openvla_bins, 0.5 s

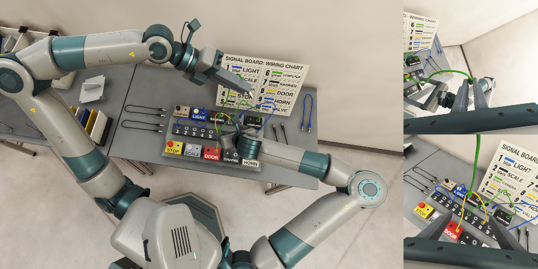R 112 -19 970, -16 -23 96, 96 -26 10, 100. L 119 -131 636, 85 31 42, 46 -5 -89, 13. Base. Camera 1157, 0 -35 -94

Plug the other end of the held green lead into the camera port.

128 128 128 128 128 128 200 128 128 128 128 128 128 0 128 128 128
